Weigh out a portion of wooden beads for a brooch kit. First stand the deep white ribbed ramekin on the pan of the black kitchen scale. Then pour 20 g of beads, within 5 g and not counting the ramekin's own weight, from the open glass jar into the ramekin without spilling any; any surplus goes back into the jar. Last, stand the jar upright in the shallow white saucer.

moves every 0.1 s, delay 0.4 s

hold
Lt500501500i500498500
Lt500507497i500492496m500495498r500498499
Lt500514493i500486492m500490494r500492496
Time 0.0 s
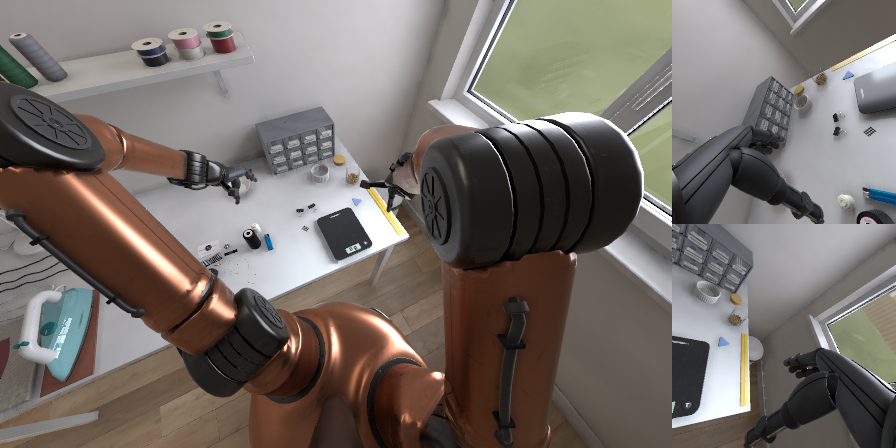C559 R542636352500600500535500594081t513490603i518589604m503590605r489590602e529537273 L429647368500600500465500406080t513510603i518411604m503411605r489410602e420544294

Lt499517489i500481487m500482488r500488493
Lt500515488i500485489m500487490r500482487
Lt499509492i500490491m500491493r500487490
Lt501504495m500494495
Lr500496497
hold
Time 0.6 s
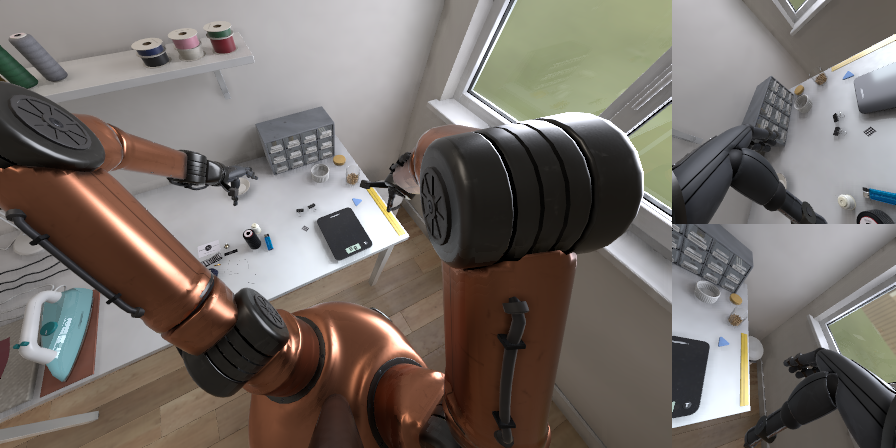C559 R542636352500600500535500594081t513490603i518589604m503590605r489590602e529537273 L429647368500600500465500406080t513522598i518400599m503401600r489403599e420544294

L500499501r500499499
L501499502500499499500
L504499506501497497500
L506499511502495495500
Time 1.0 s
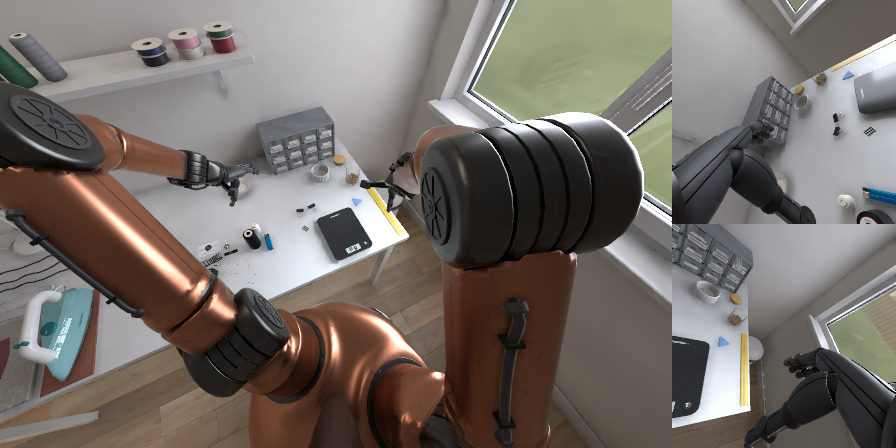C559 R542636352500600500535500594081t513490603i518589604m503590605r489590602e529537273 L429647368500600500465500406080t513531589i518390590m503390591r489390589e420544294

L509498516502492494500
L512497521502490492500
L514497523503489491500
L514497523503489490500
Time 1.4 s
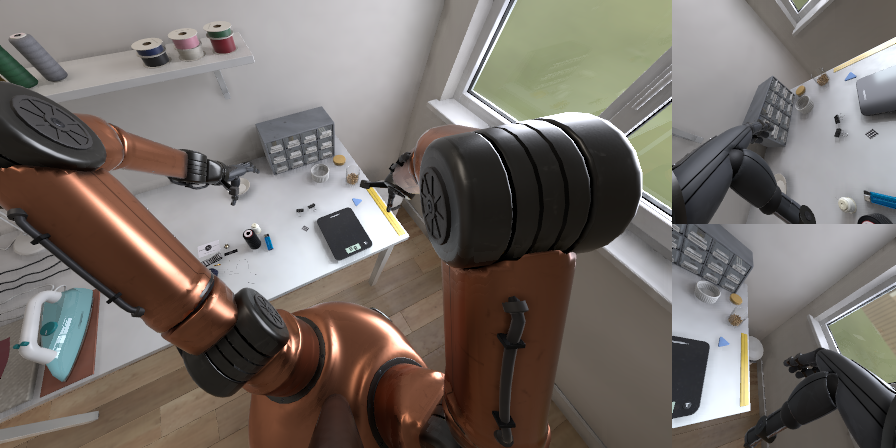C559 R542636353500600500535500594081t513490603i518589604m503590605r489590602e529537273 L429646370502600500467501406080t513531589i518390590m503389591r489389588e420545295

R500499499 L513498522503489490500
L514499523503489490500
L514498522503489491500
L514497523503489491500
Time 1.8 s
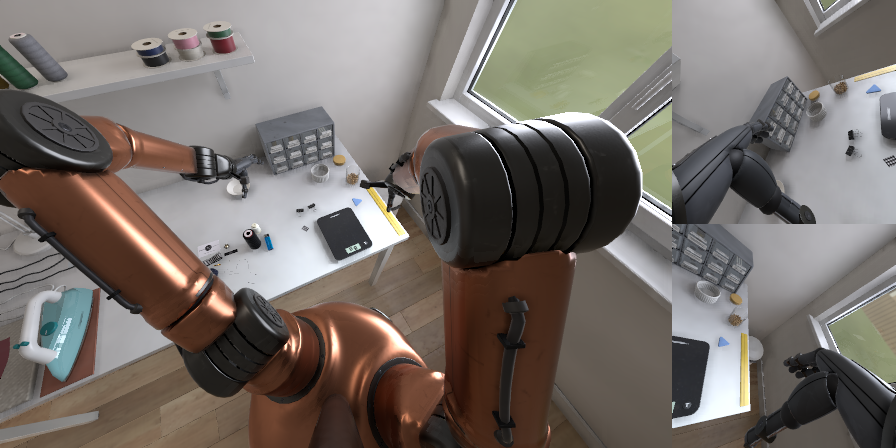C559 R542636353500600500535500594081t513490603i518589604m503590605r489590602e529537273 L435646378513599505481507402080t513531589i518390590m503389591r489389588e417549298

L512496523503489490500e479536504
L513495522504489490500e483535505
L512496522504489491500e488534508
L513496523503489491500e493532511
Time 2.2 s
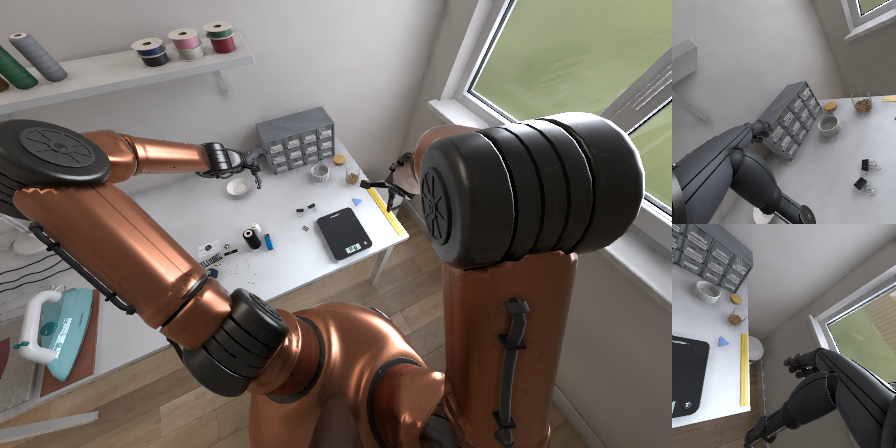C559 R542636352500600500535500594081t513490603i518589604m503590605r489590602e529537273 L442645388527596512499512401080t513531589i518390590m503389591r489389588e409559299

L514497523503489490500
L514498522503489490500
L514498522503489490500
L515498523503489491500
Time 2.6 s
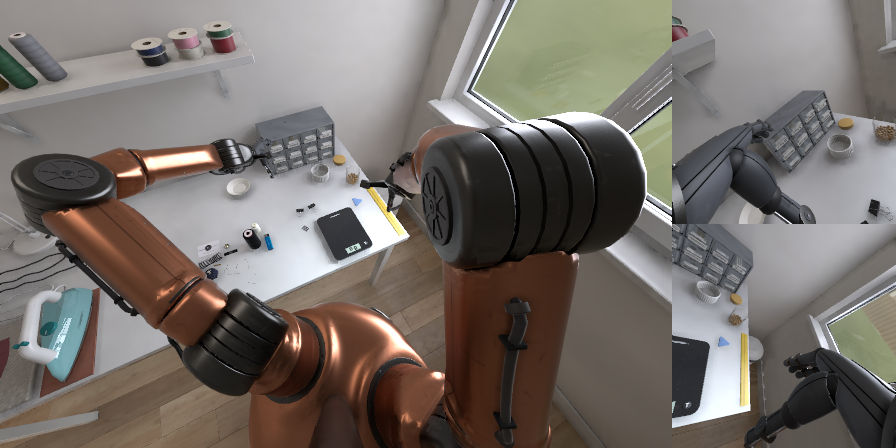C559 R542636352500600500535500594081t513490603i518589604m503590605r489590602e529537273 L448643399537590521518516403080t513531589i518390590m503389591r489389588e402574302

L515498523503489491500
L515498522503489490500e509529515
L515498521503489490500
L514497522504489491500
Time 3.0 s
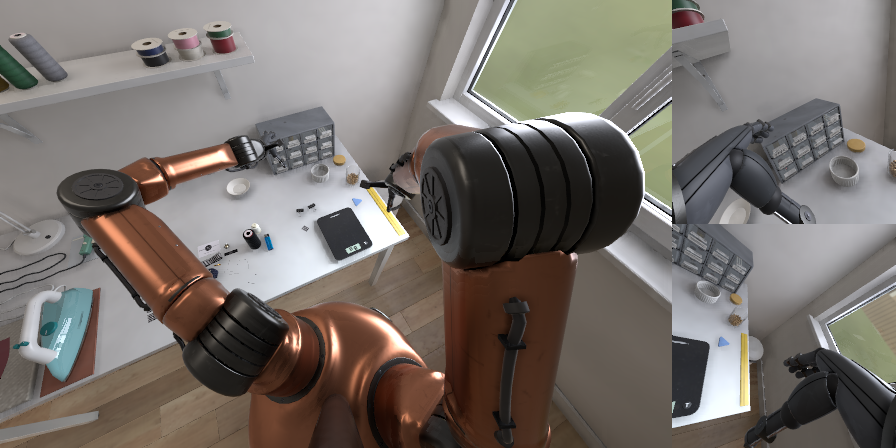C559 R542636352500600500535500594081t513490603i518589604m503590605r489590602e529537273 L454642409546583532536515408080t513531589i518390590m503389591r489389588e402586308

L514497523504489491500
L515498523503489491500
L515497523503489491500
L515498523503488490500e525519517
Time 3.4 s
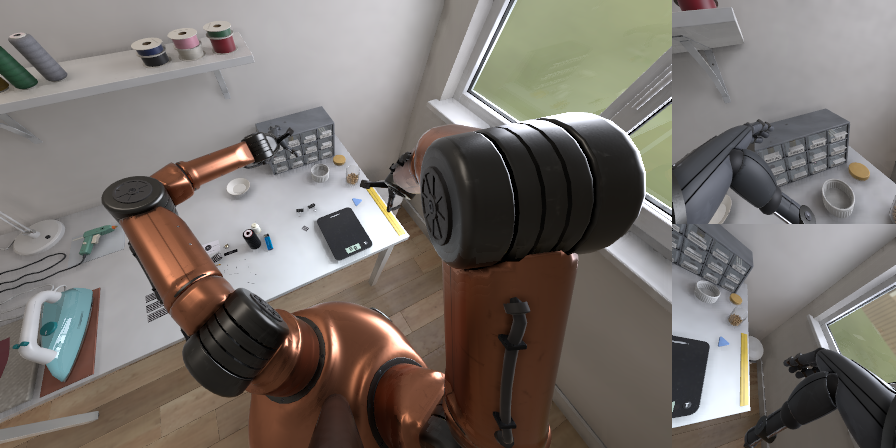C559 R542636352500600500535500594081t513490603i518589604m503590605r489590602e529537273 L461641419552574543553511416080t513531589i518390590m503389591r489389588e407597315

L513499520502490491500e523517514
L512498516502492493500
L508498511502494495500
L504498506
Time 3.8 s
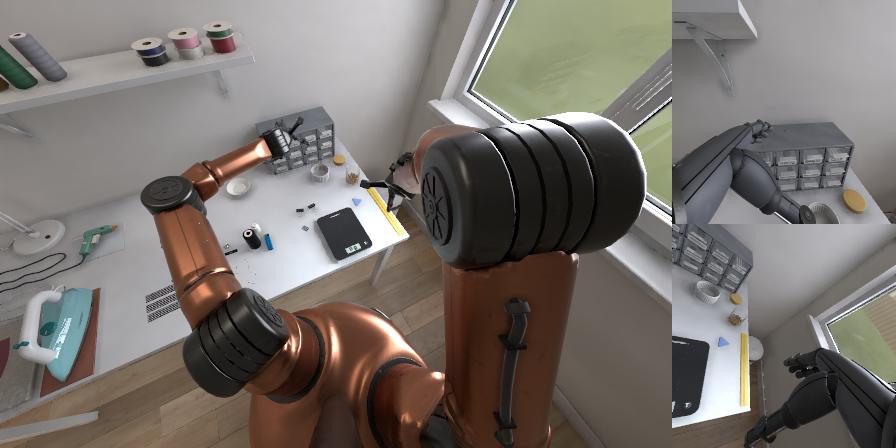C559 R542636352500600500535500594081t513490603i518589604m503590605r489590602e529537273 L468639430553564555568506427080t513531589i518390590m503389591r489389588e416605323

L501499503501498499500
hold
L501499500500500500500
hold
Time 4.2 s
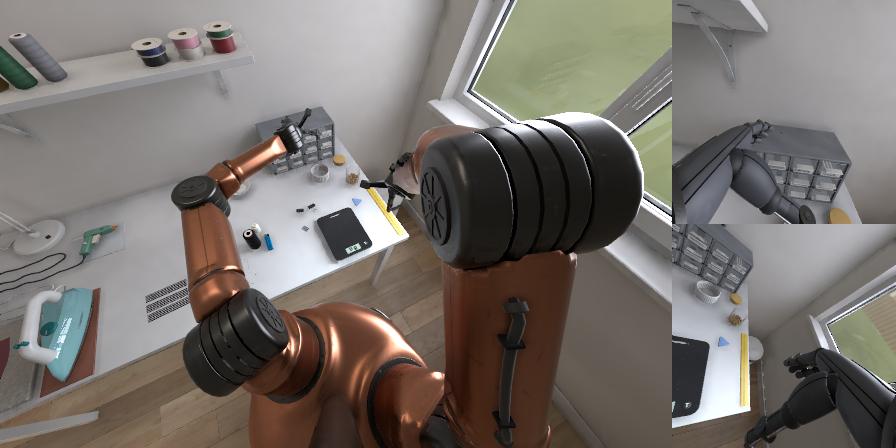C559 R542636352500600500535500594081t513490603i518589604m503590605r489590602e529537273 L473639438552557564577500436080t513531589i518390590m503389591r489389588e425610328

L500500499
hold
L500502499
R500499500e504502497 L500504500e500506500
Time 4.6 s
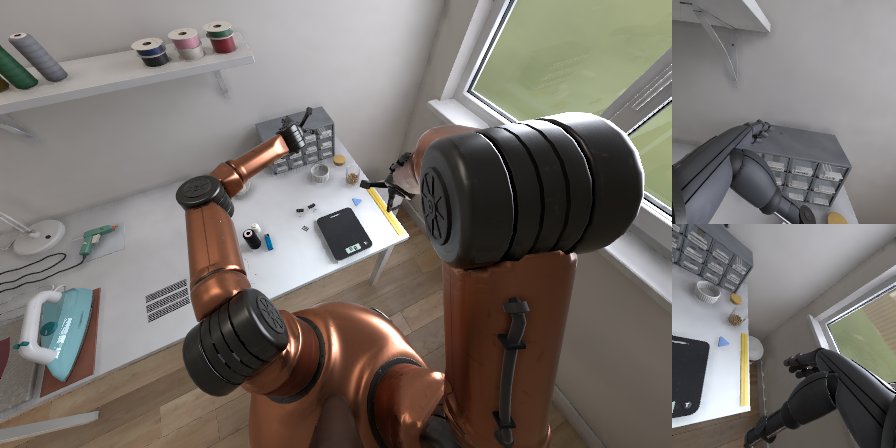C559 R542636352500600500535500594081t513490603i518589604m503590605r489590602e529537273 L473638439552556565578500438080t513531589i518390590m503389591r489389588e426611329

Re507504496 L500506500e500509500
Re508504495 L500508500e500509500
Re509505494 L500509500e500510500
Re510507493 L500512499e500512500
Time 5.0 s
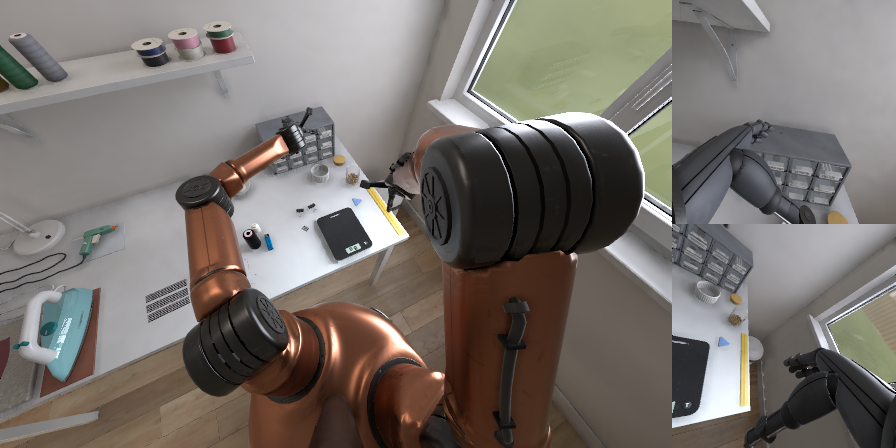C559 R542636352500600500535500594081t513490603i518589604m503590605r489590602e529537273 L473639439552556565578500437080t513531589i518390590m503389591r489389588e426611329

Re511508492 L500513499e500514500
Re512509492 L500514500e500516500
Re512510491 L500517500e500517500
Re512512491 L500518500e500518500
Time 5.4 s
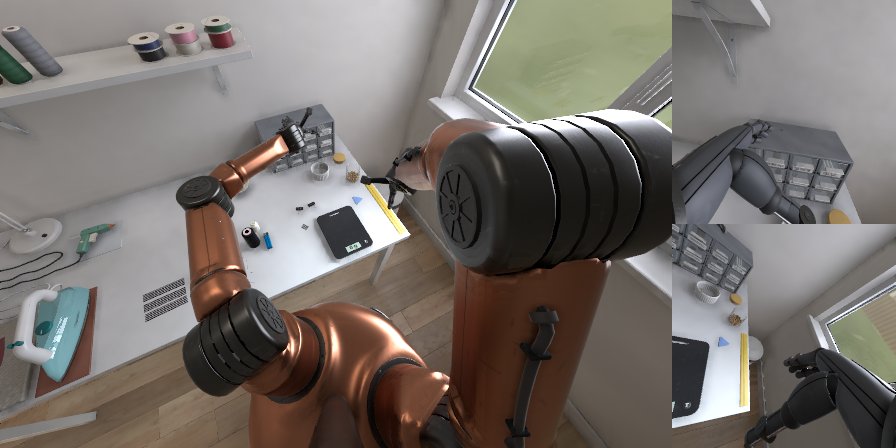C559 R542632353500600500535500594081t513490603i518589604m503590605r489590602e532535271 L473639439552556565578500437080t513531589i518390590m503389591r489389588e426611329

Re512513490 L500519500e500520500
Re511514490 L500520499e500521500
Re510515491 L500520499e500520500
Re510515491 L500521500e500521500
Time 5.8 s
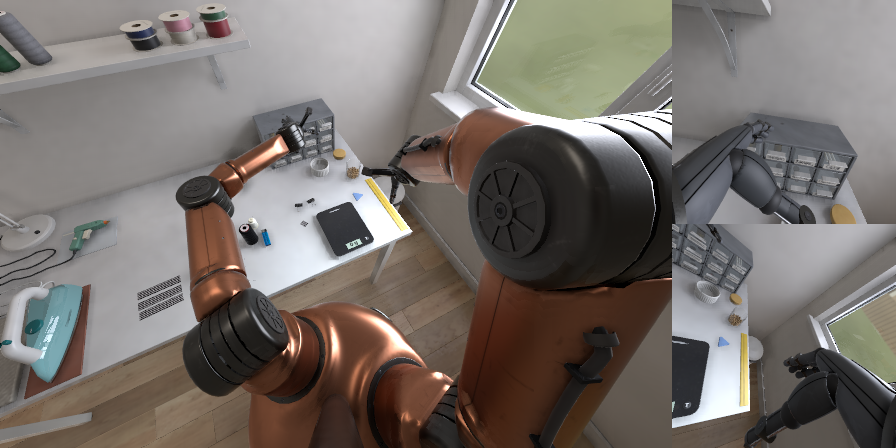C559 R542625353500600500535500594081t513490603i518589604m503590605r489590602e537532267 L473639439552556565578500437080t513531589i518390590m503389591r489389588e426611329

Re509516492 L500521500e501521500
R500499500e508516492 L500521500e500521500
Re507517492 L500522499e500521500
Re506517493 L500521499e500521500
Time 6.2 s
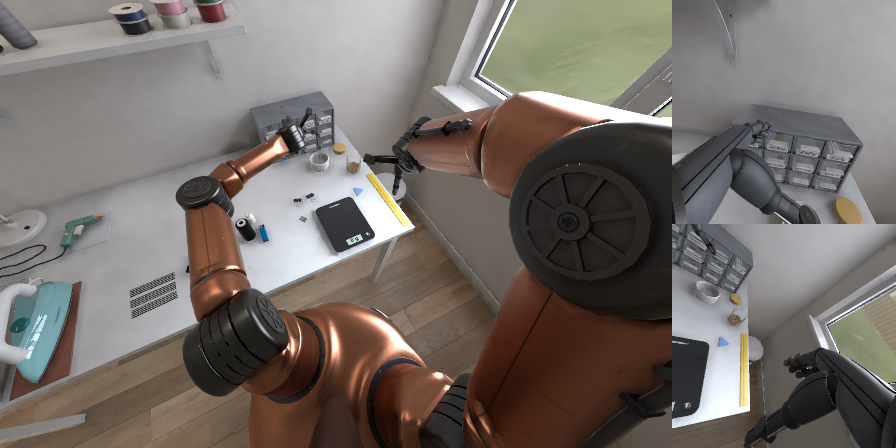C559 R542616353500600500535500594081t513490603i518589604m503590605r489590602e542530263 L473639439552556565578500437080t513531589i518390590m503389591r489389588e426611329

Re506517493 L500521500e500521500
Re506517494 L500520500e501520500
Re505517494 L501519500e500519500
Re504518495 L501517500e500519500
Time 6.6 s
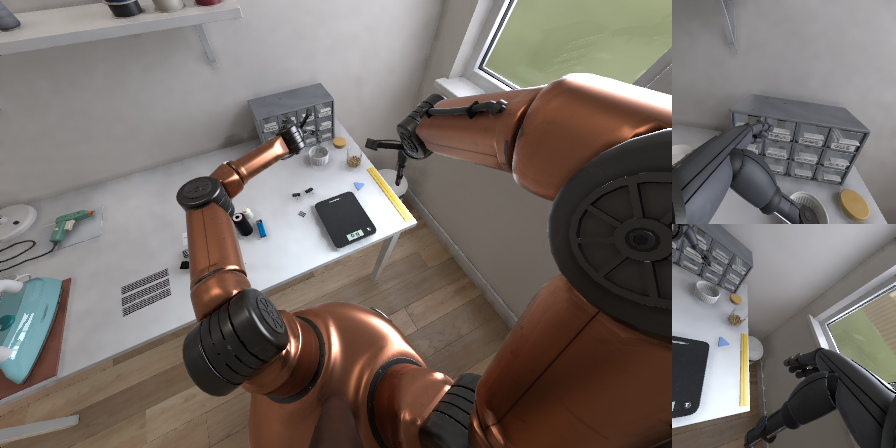C559 R543607353500600500535500594081t513490603i518589604m503590605r489590602e545528259 L473640439552556565578500437080t513531589i518390590m503389591r489389588e426611329

Re503518495 L500516500e500518500
R500500500e503518495 L500515499e499517500
Re503516496 L500513499e499515500
Re502513497 L499511500e500513500
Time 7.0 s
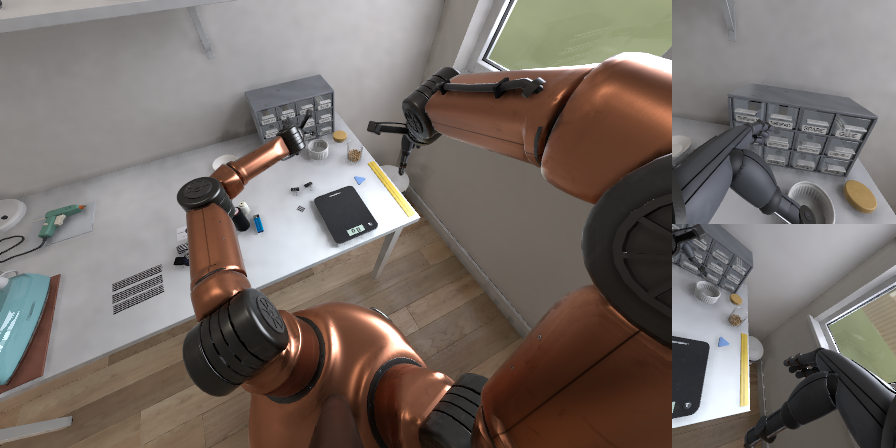C559 R542598353500600500535500594081t513490603i518589604m503590605r489590602e548527257 L473640439552556565578500437080t513531589i518390590m503389591r489389588e426612329

Re501509498 L500509500e500510500
Re501507499 L500508500e500508500
L500506500e501506501
R500501499
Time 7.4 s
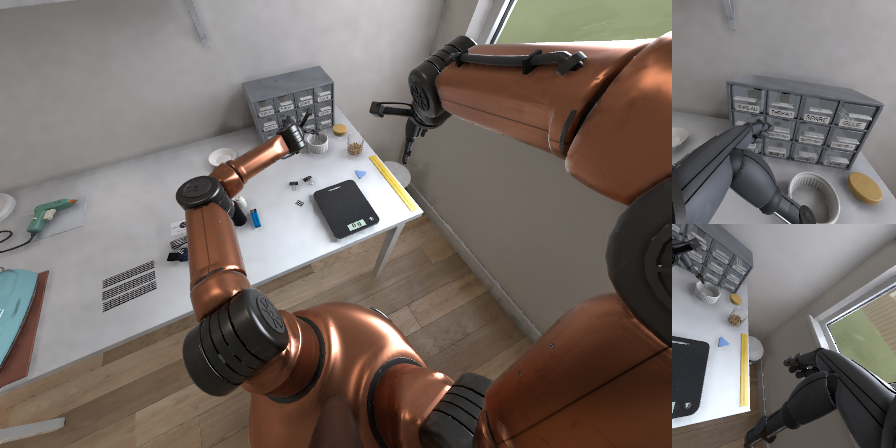C559 R542590353500600500535500594081t513490603i518589604m503590605r489590602e549526255 L473639439552556565578500437080t513531589i518390590m503389591r489389588e426611329

R500501499 L500501499
hold
hold
hold
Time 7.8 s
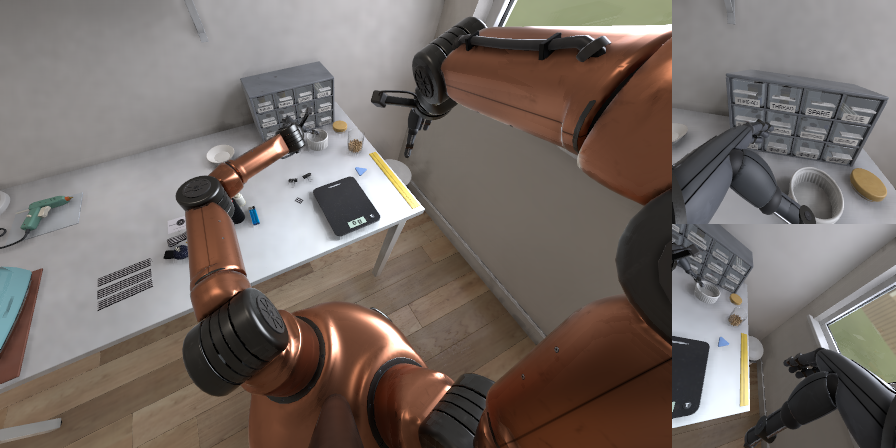C559 R542586353500600500535500594081t513490603i518589604m503590605r489590602e550526254 L473638439552556565578500437080t513531589i518390590m503389591r489389588e426611329

L500501501t499496505i500504503m500503503r500505504
L501502501t499495504i500505503m500502501
L502507502t500498502i500505504m500504504
L503512503t500497502i500503502m500502501
L504516505t500489507i500508504m500504502
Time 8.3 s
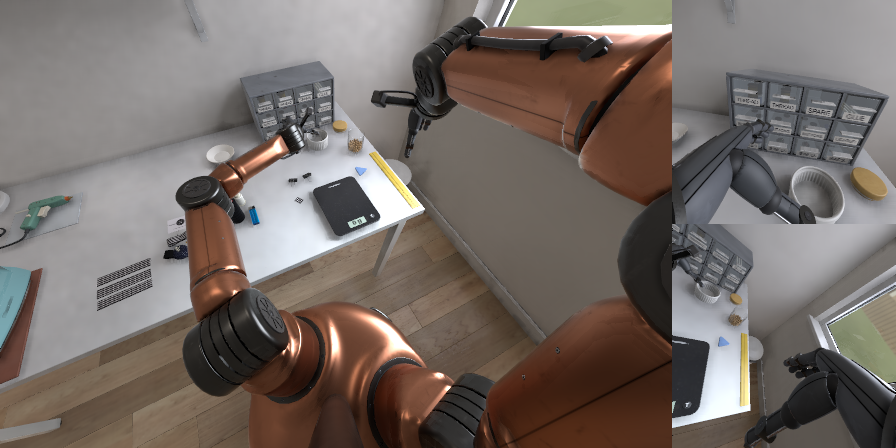C559 R542587352500600500535500594081t513490603i518589604m503590605r489590602e550526254 L473639439552556565578500437080t513531589i518390590m503389591r489389588e426611329

L505518506t500499501i500501501m500501500
L505519506t500494503i500505503m500504502
L504519506t500505497i500496498m500500501
L505519508
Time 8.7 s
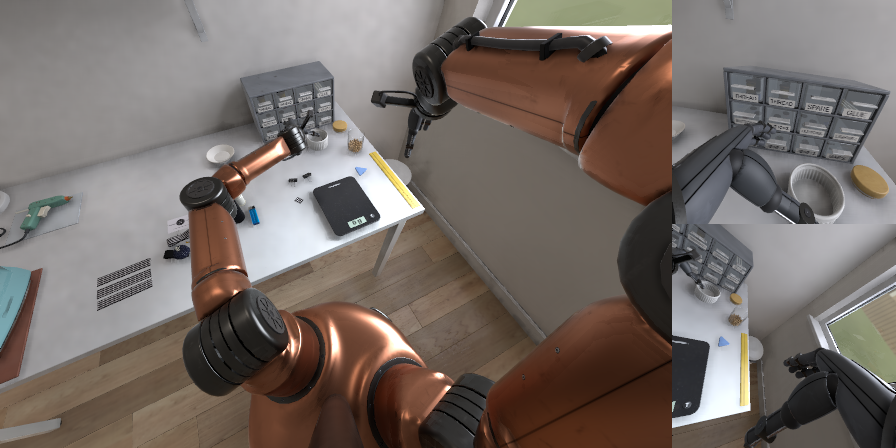C559 R542587352500600500535500594081t513490603i518589604m503590605r489590602e550526254 L474642440552556565578500437080t513527593i518395594m503393594r489394592e427613329

L506518509
L508517510
L509514510
L509511510
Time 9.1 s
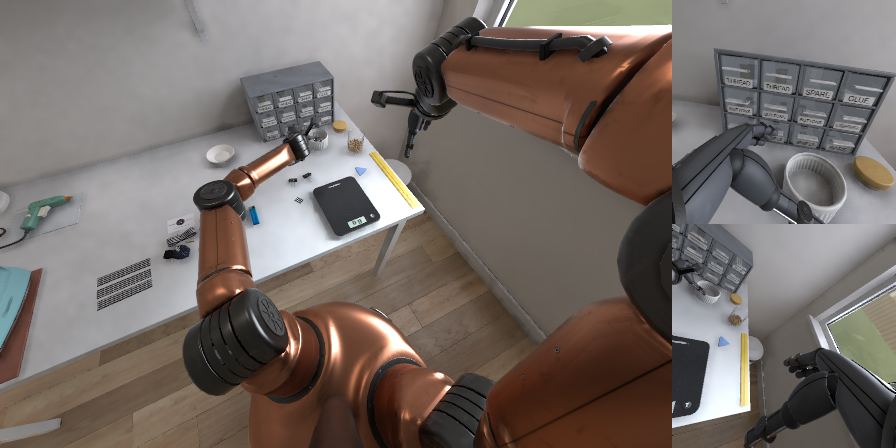C559 R542587352500600500535500594081t513490603i518589604m503590605r489590602e550526254 L476650442552556564578500437080t513522596i518399596m503396595r489394592e432617331

L507508509
L505505505
L502502503
R500499500
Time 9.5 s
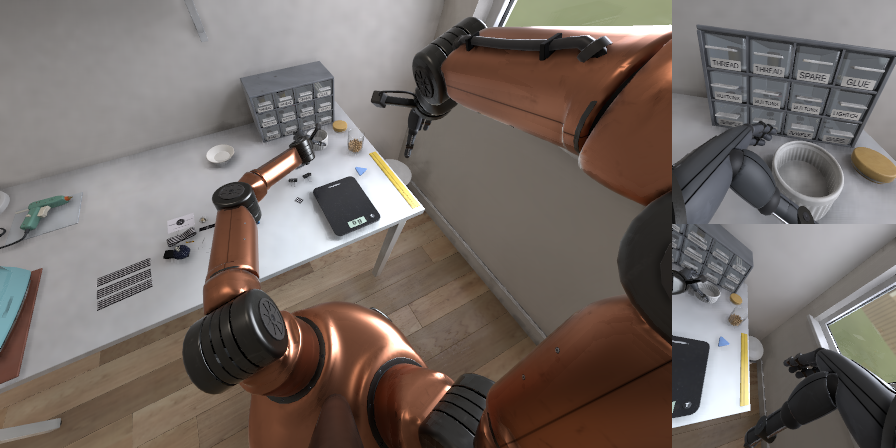C559 R542587352500600500535500594081t513490603i518589604m503590605r489590602e550526254 L479658447552556564578500437080t513526594i518395594m503395595r489394592e441620333

hold
hold
hold
Lt500495504i500505504m500505504r500505504
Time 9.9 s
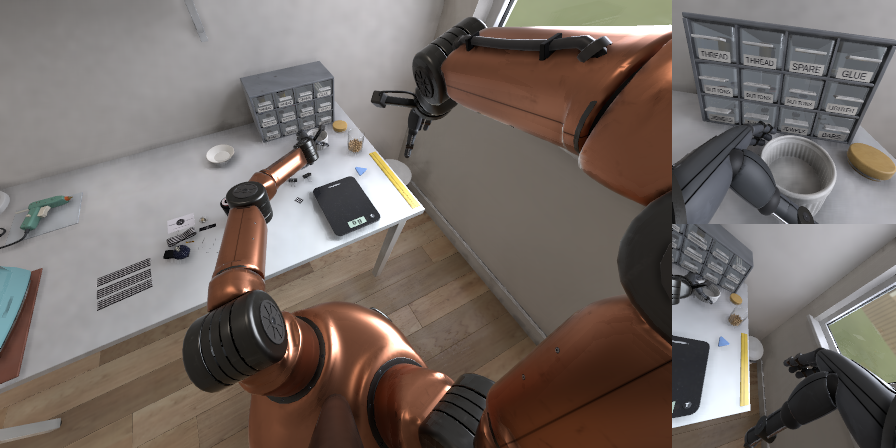C559 R542587352500600500535500594081t513490603i518589604m503590605r489590602e550526254 L481660450552556565578500437080t513526594i518395594m503395595r489394592e447621334

hold
Lt500496503i500505504m500505504r500505504
Lt500498501i500506504m500505504r500505504
Li500506503m500506503r500506503
Lt500498501i500507504m500506503r500506503
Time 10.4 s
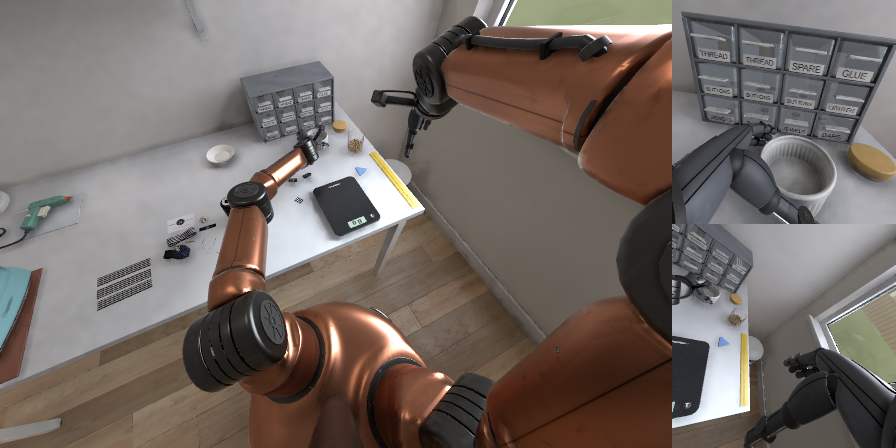C559 R542586353500600500535500594081t513490603i518589604m503590605r489590602e550526254 L481660450552556565578500437080t513524596i518397596m503397597r489396594e447621334

Lt500497501i500506503m500506503r500506503
Lt500496502i500504503m500505503
Lt500496502i500505503m500505503r500504502
Lt500497502i500505502m500505501r500504502
